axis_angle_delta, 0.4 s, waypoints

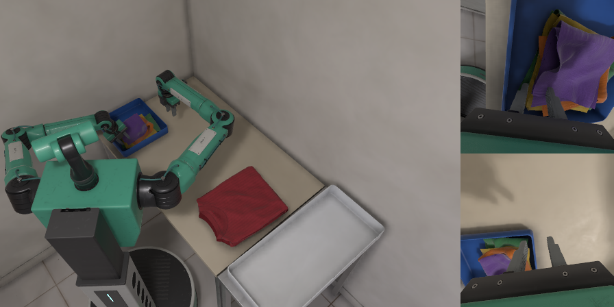R 684 -207 162, 0 0 -100, -73 -68 0, 36. L 613 45 33, 21 -25 -95, 61 -72 33, 34. Base. Camera -671 -460 1543, 61 -2 -79, -3 -100 0

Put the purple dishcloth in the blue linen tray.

right position: 0.0 0.0 0.0
left position: 0.7 -0.8 0.5; rotation: 0.78 0.62 0.02 0.8
base: 0.0 0.0 0.0
